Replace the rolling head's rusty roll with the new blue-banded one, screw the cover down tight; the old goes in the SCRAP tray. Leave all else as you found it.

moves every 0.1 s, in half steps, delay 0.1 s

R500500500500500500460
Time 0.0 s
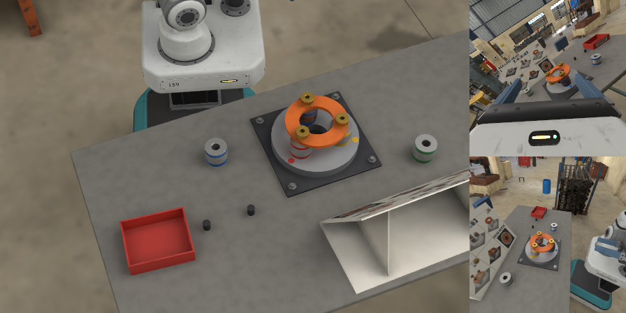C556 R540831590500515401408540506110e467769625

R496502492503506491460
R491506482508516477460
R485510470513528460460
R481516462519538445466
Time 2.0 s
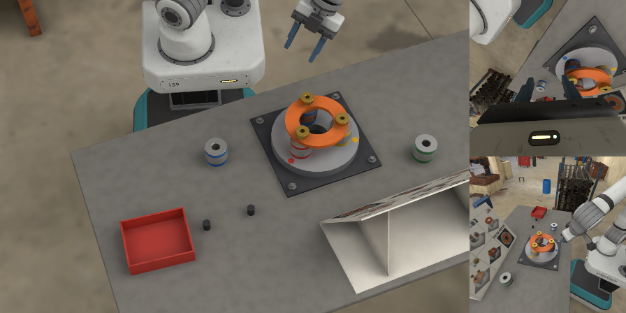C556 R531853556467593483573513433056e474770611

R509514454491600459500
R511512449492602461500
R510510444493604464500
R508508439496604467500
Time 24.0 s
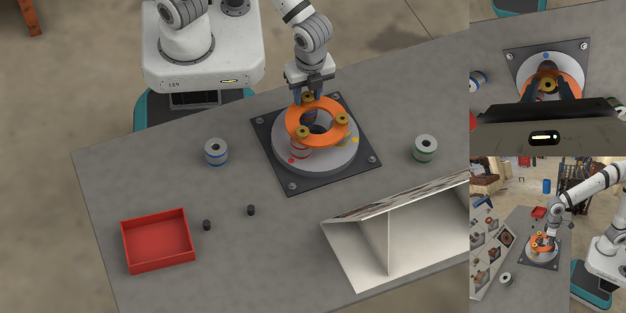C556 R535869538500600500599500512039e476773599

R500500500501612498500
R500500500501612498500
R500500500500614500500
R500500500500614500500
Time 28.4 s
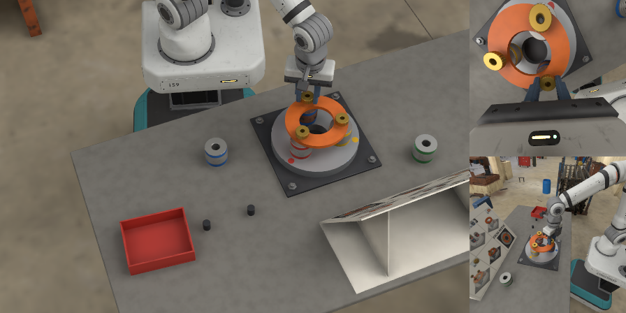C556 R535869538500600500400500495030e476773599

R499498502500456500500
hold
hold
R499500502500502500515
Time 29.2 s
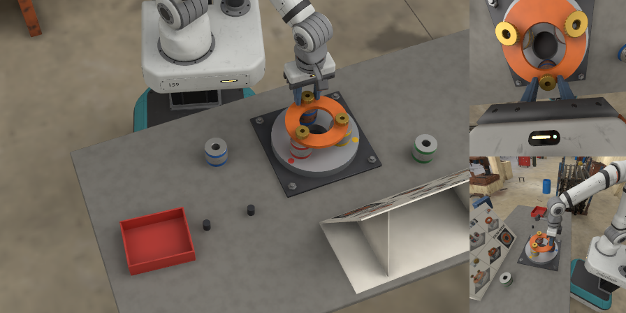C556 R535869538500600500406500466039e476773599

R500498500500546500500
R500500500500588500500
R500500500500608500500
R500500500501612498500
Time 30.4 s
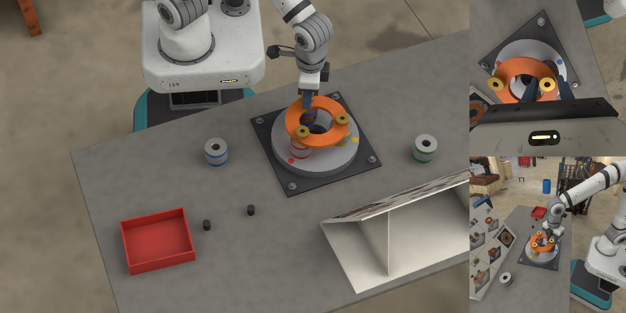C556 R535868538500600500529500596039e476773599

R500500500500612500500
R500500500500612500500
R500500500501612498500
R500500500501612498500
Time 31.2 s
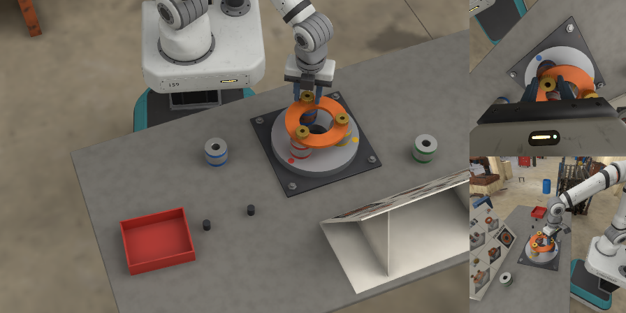C556 R535868538500600500592500461039e476773599

R500500500500612500500
R500500500500612500500
R500500500500612500500
R500500500501604498500
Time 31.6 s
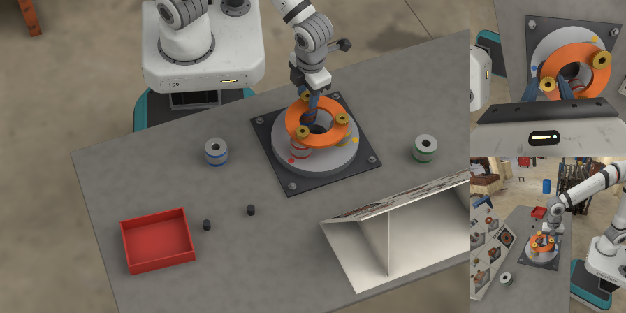C556 R535868538500600500523500403039e476773599

R500500500500566500500
R500498500500524500500
hold
hold
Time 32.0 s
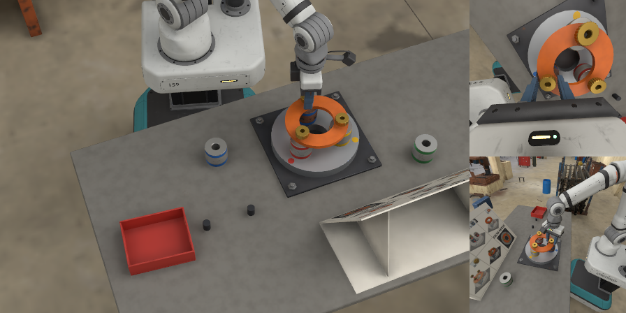C556 R535868538500600500504500400039e476773599

R499500502500500500461
hold
R500500500
hold
hold
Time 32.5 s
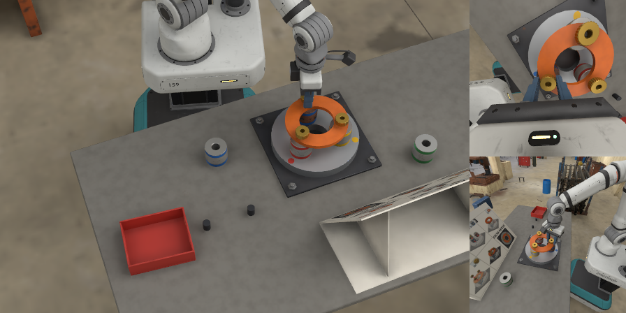C556 R535868538500600500503500400030e476773599

hold
R499500502500492500500
R499500502500454500500
R499500502500412500500
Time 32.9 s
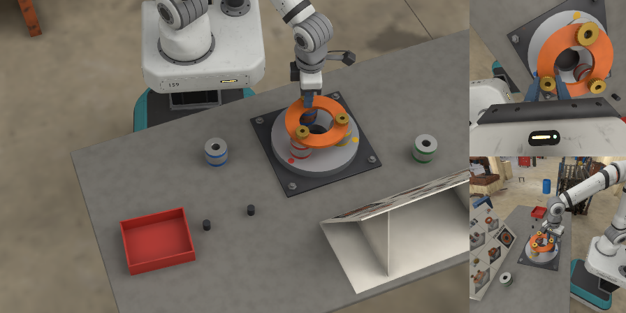C556 R535868538500600500510500400030e476773599

R499500502500390500500
R500500500500386500500
R500500500499388502500
R500500500499388502500
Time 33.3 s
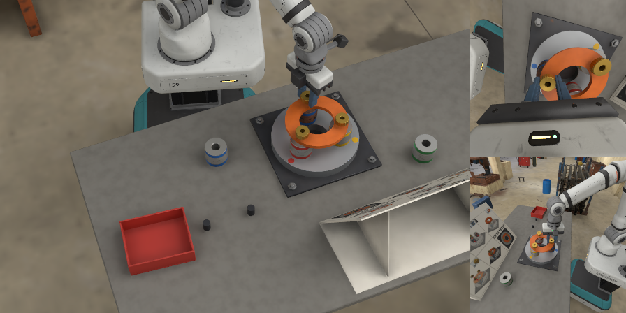C556 R535868538500600500578500437030e476773599

R500500500500388500500
R500500500500388500500
R500500500499386502500
R500500500499386502500
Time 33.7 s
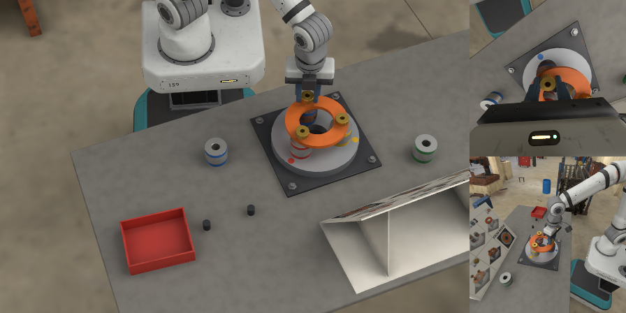C556 R535868538500600500597500526030e476773599

R500500500499388502500
R500500500499388502500
R500500500499388502500
R500500500499388502500
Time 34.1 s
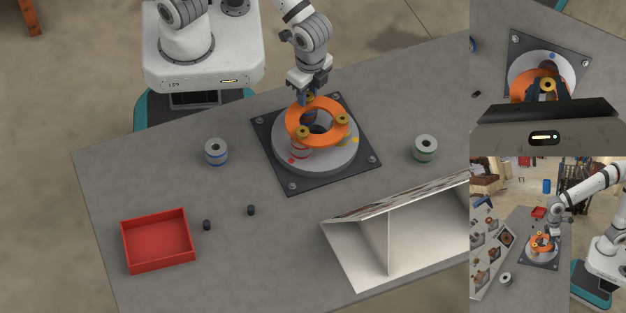C556 R535868538500600500546500589030e476773599

R500500500498386499500
R500500500498386499500
R500500500497388501500
R500500500497388501500
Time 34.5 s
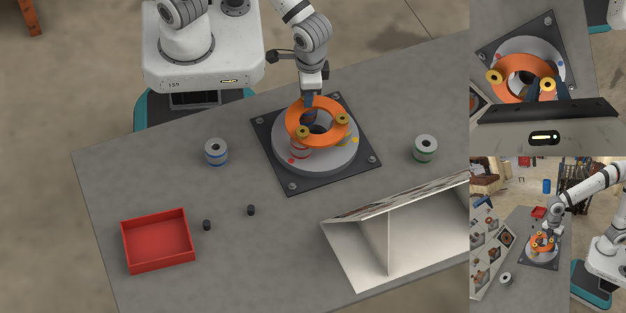C556 R535868538500600500474500597030e476773599

R500500500500388500500
R499500502500388500500
R499500502500388500500
R499500502500388500500
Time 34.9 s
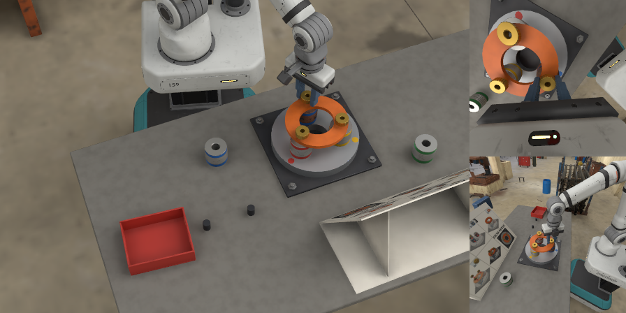C556 R535868538500600500411500546030e476773599

R499500502500388500500
R499500502500394500500
R500496500500432500500
R500490500
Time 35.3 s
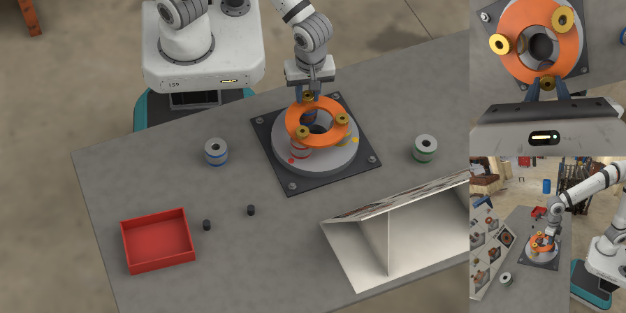C556 R535868538500600500405500470030e476773599

hold
hold
hold
R498478499500504500500
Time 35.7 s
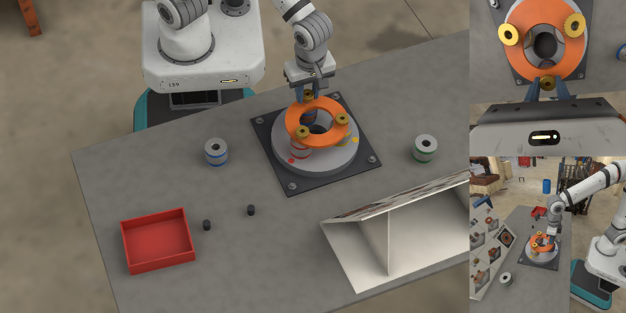C556 R535867538500600500406500466030e476773599

R491458495500516500500
R475460481500546500500
R461474466500576500500
R453488459500590500500
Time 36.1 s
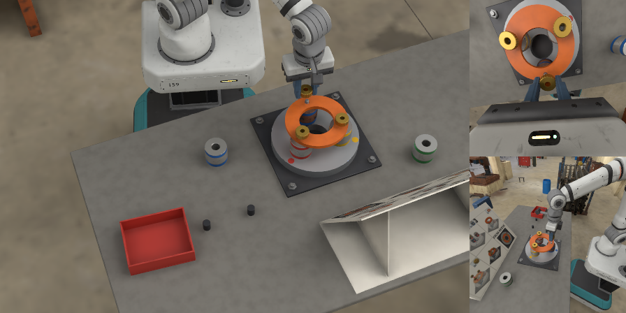C556 R532860535500600501401500489030e473772600

R450496460500594500500
R448500459499596502500
R448500459499596502500
R450498460500594500500
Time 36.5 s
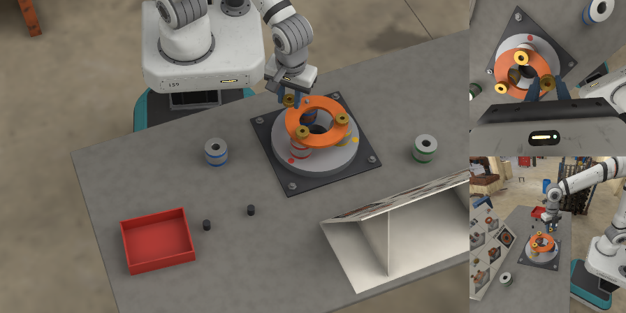C556 R521859526500600500417500556030e471772598

R450498460500594500500
R450502460500596500500
R450506460499596502500
R450516460499594502500
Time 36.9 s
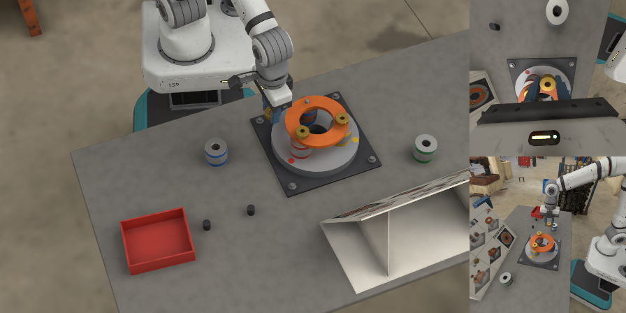C556 R511860517501600500474500597030e469773594

R452528461500592500500
R458550467498580499500
R467572474500564500500
R480586485500540500500
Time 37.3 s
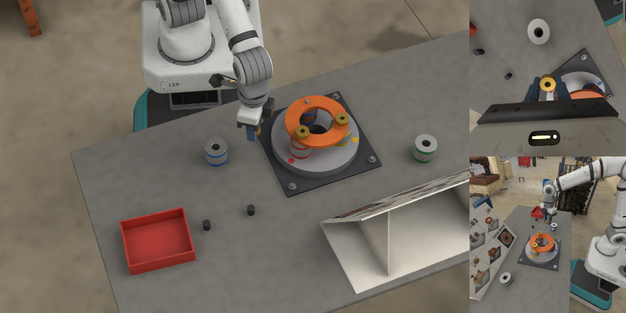C556 R501868509500600500537500593030e469775587

R492590493500516500500
R498584499
R499574502
R499554502
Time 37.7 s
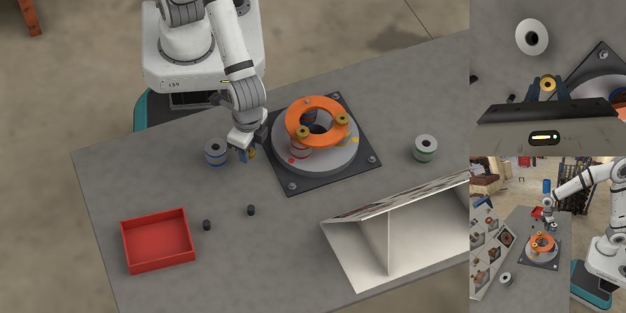C556 R499887508500600500548500588030e471779579

R499534502
R500516500
hold
hold
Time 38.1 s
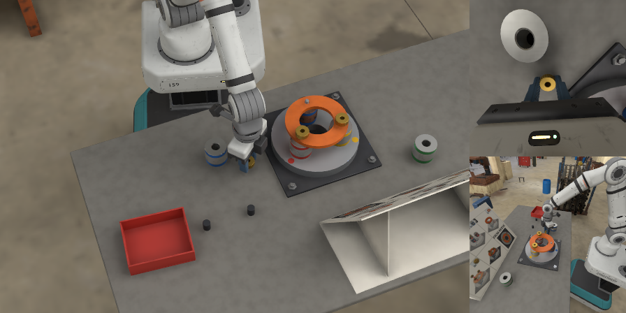C556 R499893508500600500548500588030e472780577

R500502500500500500516
hold
hold
hold
hold
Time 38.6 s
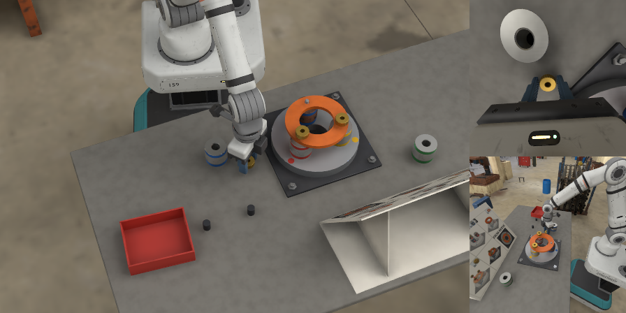C556 R499894508500600500548500588045e472780577

hold
R500488500500502500500
R500466500500504500500
R500438500500526500500
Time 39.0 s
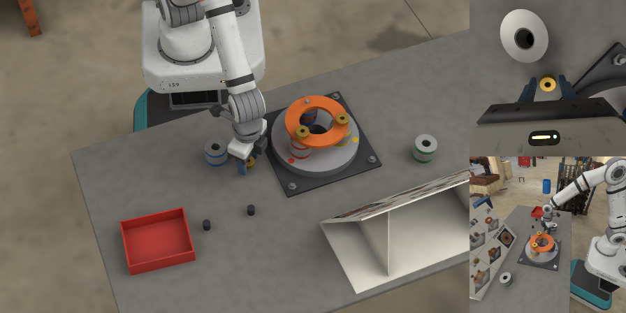C556 R499892508500600500549500587046e471779579

R500416500500564500500
R502410501500594500500
R506412500500604500500
R515424501500604500500
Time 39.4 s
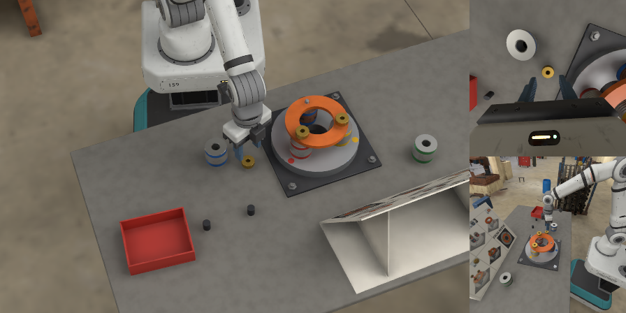C556 R500874508500600500585500552046e469775586

R522438503500604500500
R530452506501606498500
R536464506501606498500
R540472505501606498500
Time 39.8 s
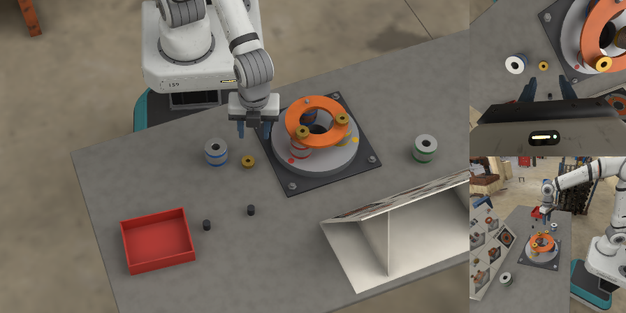C556 R505862509500600500597500477046e469774589

R547480505500606500500
R549486506500606500500
R552494507501606498500
R554498508501606498500
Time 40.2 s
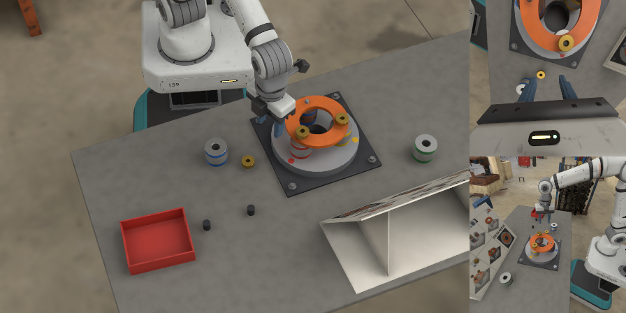C556 R516858510500600500544500410046e473775589

R556498508501606498500
R558504509500606500500
R556512508500604500500
R542526506498580499500
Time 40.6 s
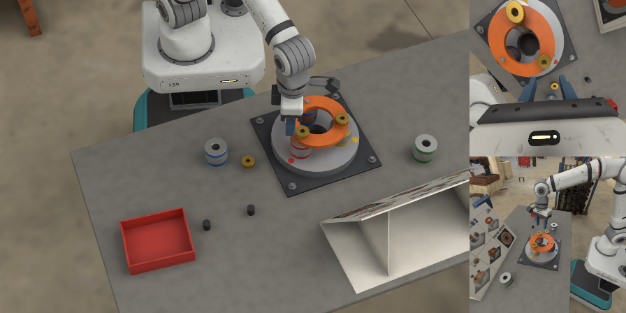C556 R527858512499600500477500403046e478777586

R522540503499544497500
R508544501501516498500
R502544501500504500500
R500532500
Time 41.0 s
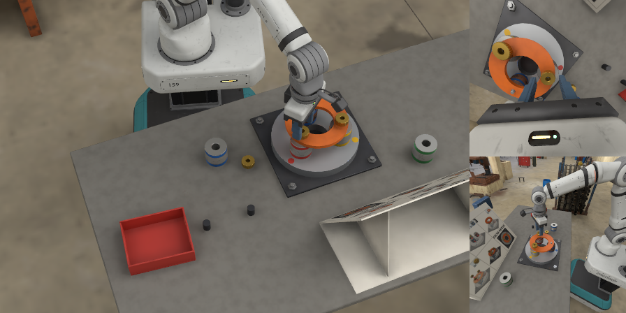C556 R532868513500600500449500414046e481779584

R499514502
hold
hold
hold
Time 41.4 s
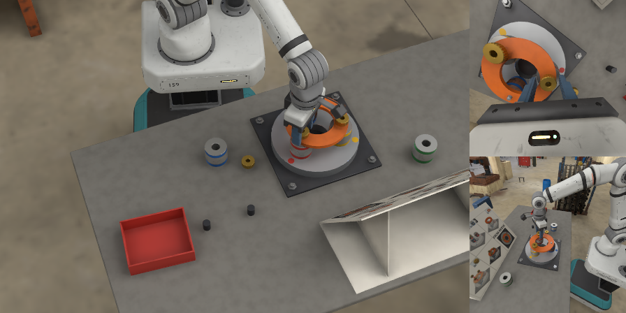C556 R532870513500600500449500414046e481779584

R500500500500500500460
R500500500500500500460
R500500500500500500460
R500498500500500500463
hold
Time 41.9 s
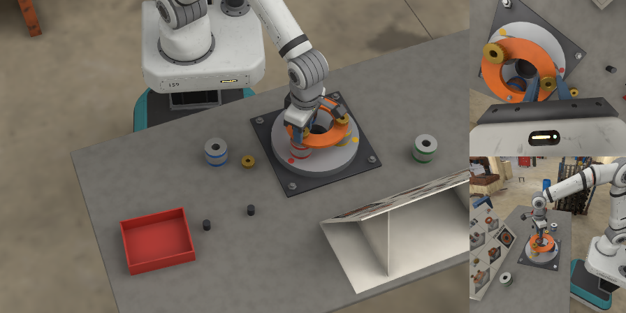C556 R531870513500600500449500414030e481779584

hold
R501498503500476500500
R501498503500430500500
R501498503500398500500
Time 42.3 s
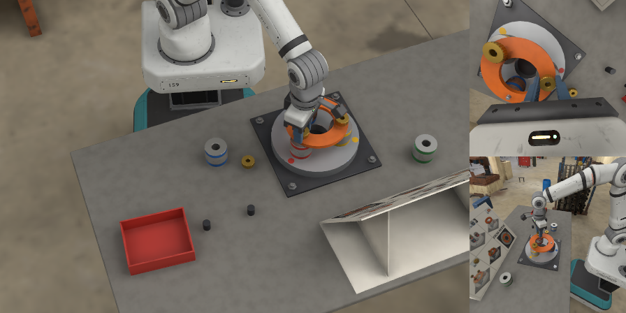C556 R531870513500600500470500405030e481779584

R501498503500388500500
R501498503500386500500
R499498502500386500500
R499498502499386502500
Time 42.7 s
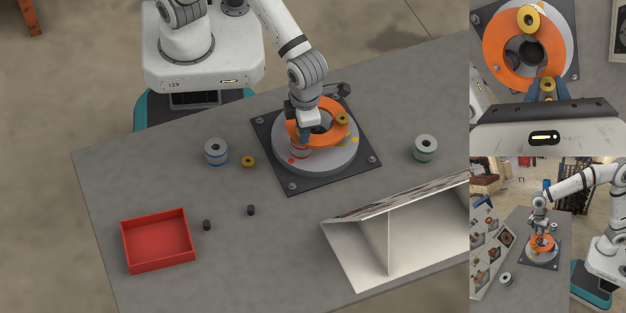C556 R531870513500600500541500409030e481779584

R499498502499386502500
R499498502499388502500
R499498502500388500500
R499498502499388502500
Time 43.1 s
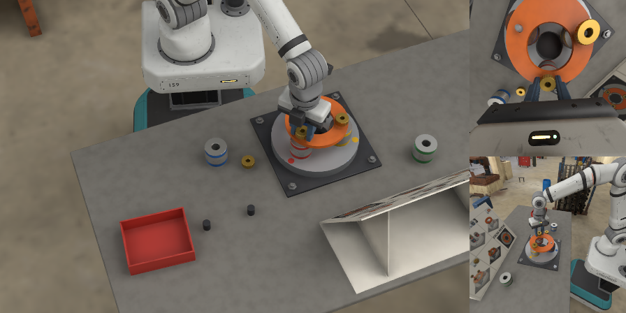C556 R531870513500600500595500470030e481779584

R499498502499388502500
R499498502501388503500
R499498502501386503500
R499498502499386502500
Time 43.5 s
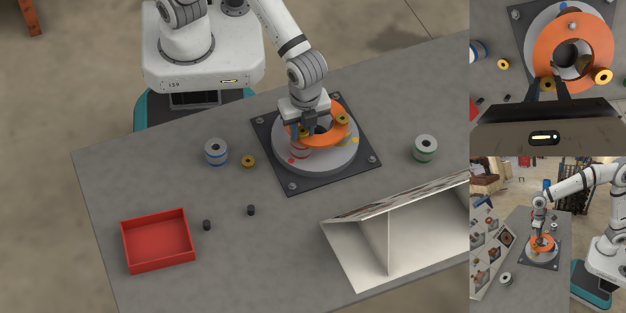C556 R531870513500600500580500559030e481779584

R499498502499388502500
R499498502499388502500
R499498502499388502500
R499498502499388502500
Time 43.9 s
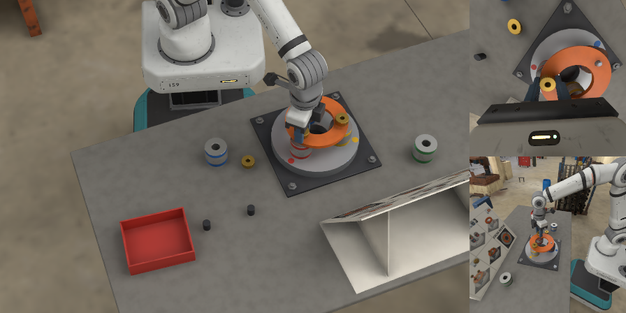C556 R531870513500600500520500598030e481779584

R499498502500388500500
R499498502500388500500
R499498502500386500500
R499498502500386500500
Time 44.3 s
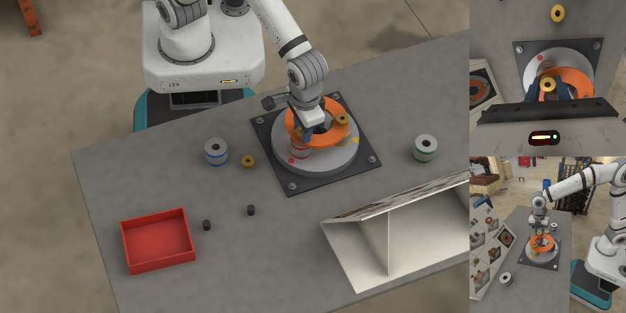C556 R531870513500600500441500581030e481779584

R499498502498388499500
R499498502498388499500
R499498502500388500500
R499498502500412500500
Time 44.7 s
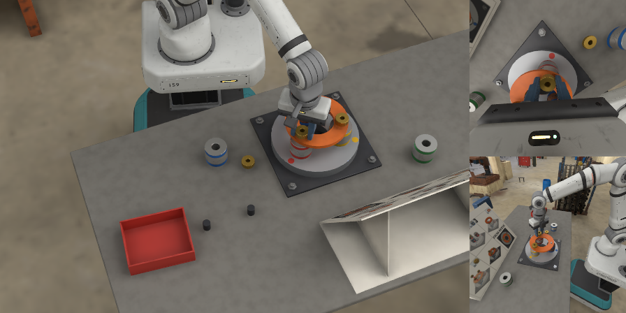C556 R531870513500600500401500510030e481779584

R499498502500456500500
hold
hold
R499498502500502500514
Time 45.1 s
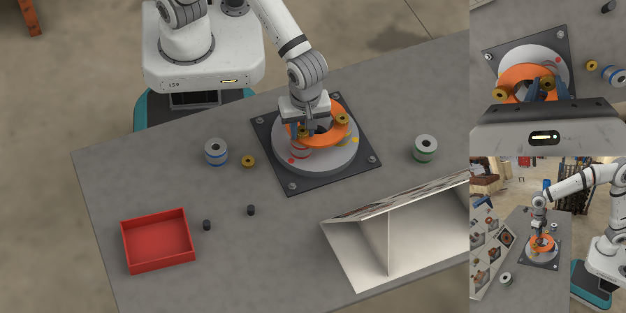C556 R531869513500600500402500480030e481779584

R499498502500502500509
hold
hold
R500500500500508500500
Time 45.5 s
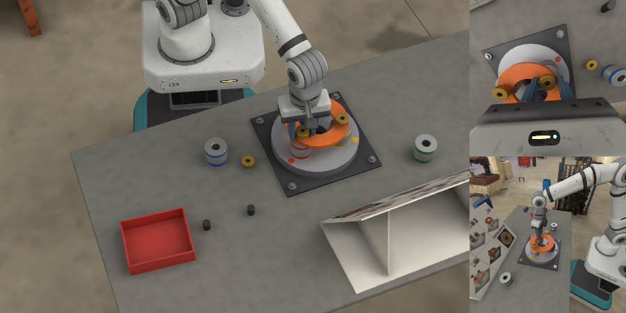C556 R531869513500600500402500481039e481779584

R500500500500546500500
R500500500500588500500
R500500500500608500500
R500500500500612500500
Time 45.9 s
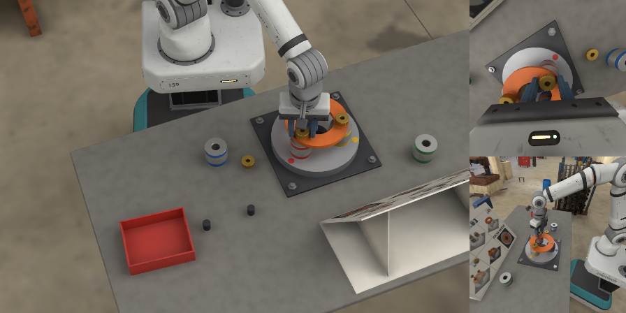C556 R531869513500600500406500534039e481779584

R500500500500612500500
R500500500500612500500
R500498500500612500500
R500498500500614500500
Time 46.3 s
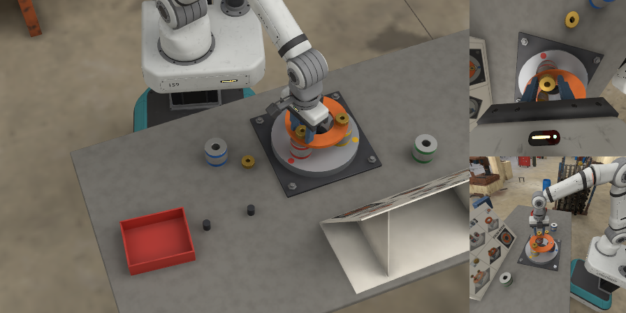C556 R531869513500600500453500588039e481779584

R500500500500614500500
R500500500501612498500
R500500500501612498500
R500500500500612500500
